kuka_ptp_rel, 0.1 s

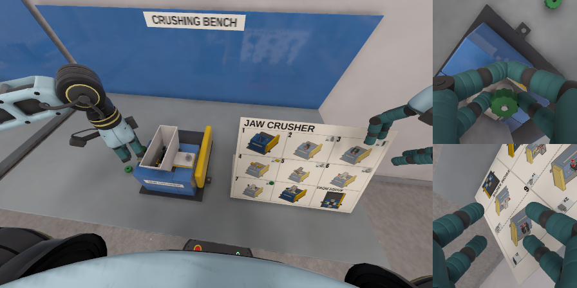R joints 144 81 -109 121 116 -115 15, 331 -331 315, 0 -1 -100, 87 49 0, 36, tips 19 -26 131, 19 26 131, -19 26 131, -19 -26 131. L joints -34 104 42 132 -77 88 89, 351 281 178, 0 0 -100, 78 62 0, 0, tips 19 6 125, 19 -3 124, -19 -19 131, -19 19 130. Torso joints 638. Camera 126 7 550, 60 5 -79, 9 -100 0

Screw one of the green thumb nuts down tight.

R: GRIP(36.8)
L: PTP_REL {A1 -0.02, A2 0.21, A3 0.15, A4 -0.25, A5 0.21, A6 0.02, A7 -3.59}
